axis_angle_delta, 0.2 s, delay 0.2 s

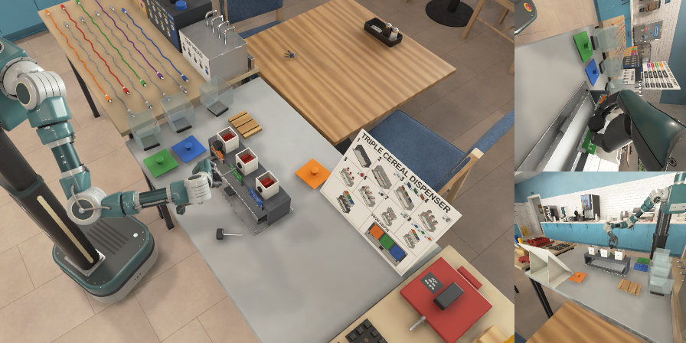R 293 -550 150, 59 -22 -78, 33 94 -1, 31, tips 15 23 124, 23 69 126, 6 69 125, -10 43 56, -22 42 51. Base. Camera -283 -1125 1320, 48 33 -82, 57 -82 0

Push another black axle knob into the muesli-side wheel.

position: 2.3 -0.7 0.0; rotation: 0.82 -0.16 -0.55 0.9; gripper: 1.6; thumb: 0.3 3.0 -0.9; index: -0.1 -1.6 -0.5; middle: -0.1 -1.4 -0.5; ring: 0.0 0.0 0.0; little: 0.1 -0.1 0.1
base: 0.0 0.0 0.0
